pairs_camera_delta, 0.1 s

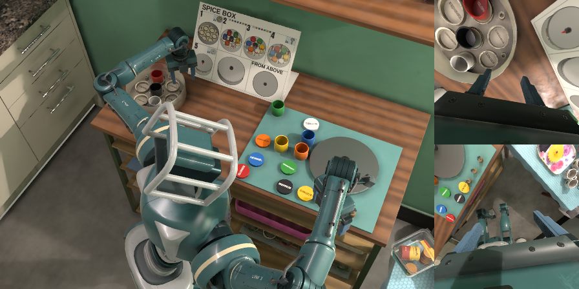R 299 183 1349, 4 58 81, 43 72 -54, 110. L -129 -255 1948, 3 58 82, 97 -23 12, 64. Base. Camera 2348, -4 -58 -81

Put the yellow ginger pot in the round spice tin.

R: position x=+0 y=+0 z=+0 | L: position x=+41 y=+21 z=-21 rotation rx=-0.3 ry=-2.8 rz=-4.5 grip=+4
